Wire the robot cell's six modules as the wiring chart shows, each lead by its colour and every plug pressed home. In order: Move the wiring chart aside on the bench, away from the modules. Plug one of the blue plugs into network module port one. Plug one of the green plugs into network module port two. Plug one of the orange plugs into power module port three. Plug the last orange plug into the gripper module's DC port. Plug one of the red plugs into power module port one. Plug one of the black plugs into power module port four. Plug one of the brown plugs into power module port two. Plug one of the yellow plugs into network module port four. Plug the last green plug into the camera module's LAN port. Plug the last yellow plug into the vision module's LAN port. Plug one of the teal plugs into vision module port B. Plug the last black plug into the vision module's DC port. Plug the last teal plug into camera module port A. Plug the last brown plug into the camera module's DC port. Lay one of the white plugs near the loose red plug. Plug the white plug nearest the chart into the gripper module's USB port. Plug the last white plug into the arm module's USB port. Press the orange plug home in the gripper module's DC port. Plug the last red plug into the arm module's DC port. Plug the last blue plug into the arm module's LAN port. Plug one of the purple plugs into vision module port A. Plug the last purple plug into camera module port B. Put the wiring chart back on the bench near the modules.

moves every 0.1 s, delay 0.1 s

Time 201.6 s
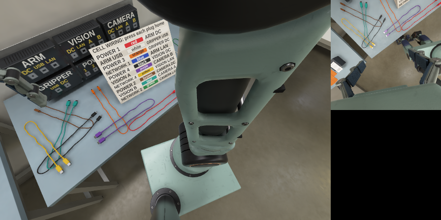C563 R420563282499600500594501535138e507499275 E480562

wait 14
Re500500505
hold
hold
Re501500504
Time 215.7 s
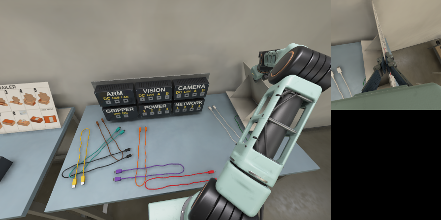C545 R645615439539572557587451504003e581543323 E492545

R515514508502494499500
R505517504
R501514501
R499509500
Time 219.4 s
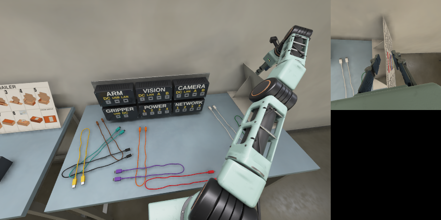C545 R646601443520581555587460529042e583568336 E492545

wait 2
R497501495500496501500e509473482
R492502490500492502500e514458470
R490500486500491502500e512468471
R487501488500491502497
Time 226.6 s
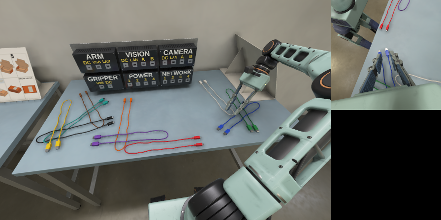C545 R580612368456582463436500577029e594543308 E492545

hold
R495512496
R490524493500501500500
R487531490
R487532490500501500500
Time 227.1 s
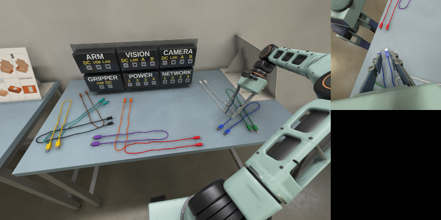C545 R578618367456582463436500577029e595543307 E492545

R490529492
R494525495500501500500
R498518498
R499514499
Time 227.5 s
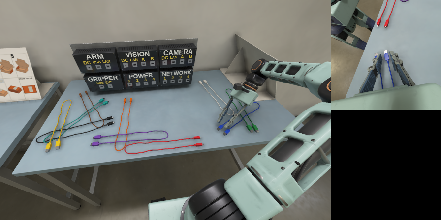C545 R574631363455582464437500578029e597545306 E492545

R500508500
hold
hold
hold
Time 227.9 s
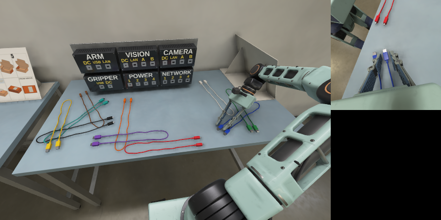C545 R574634363455582464438500578029e598546306 E492545

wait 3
R500503500
R500505500
R500506500
hold
hold
R501504500
R502503501500500500490
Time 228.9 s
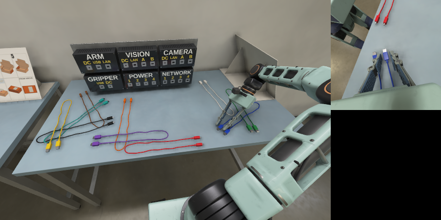C545 R574634363455582464438500578029e598546307 E492545

R502502501501500500490
R501502501501500499490
R499502501500500499481
R499502501500500500500
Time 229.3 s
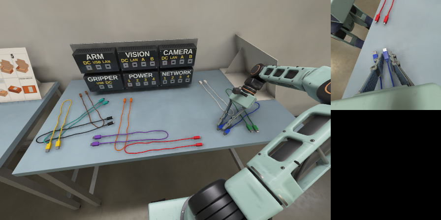C545 R574634363456582464438500578017e598546306 E492545

hold
hold
hold
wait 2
R502487501
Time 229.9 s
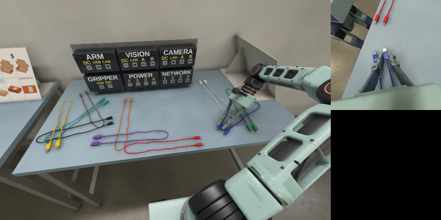C545 R574634363455582464438500578015e598546307 E492545

R502472504500501500500
R494460511500508500500
R484457519500516500500
R474463524500522500500
